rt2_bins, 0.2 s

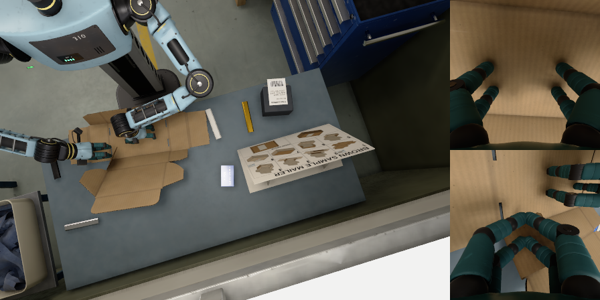R 389 -103 57, 7 57 -82, 10 81 57, 0, tips 19 -4 130, 19 5 131, -19 4 131, -19 -5 131. L 353 41 17, -1 0 -100, 6 100 0, 76, tips 18 46 131, 19 -46 131, -19 -45 131, -19 46 131. Base. Camera 644 326 1110, -12 4 -99, 28 96 0

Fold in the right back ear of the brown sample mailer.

0 128 128 128 128 128 128 255 128 128 128 128 128 128 128 128 128 128 128 128 128 128 128 128 128 128 82 128 128 128 128 128 128 128 128 128 128 128 129 128 128 128
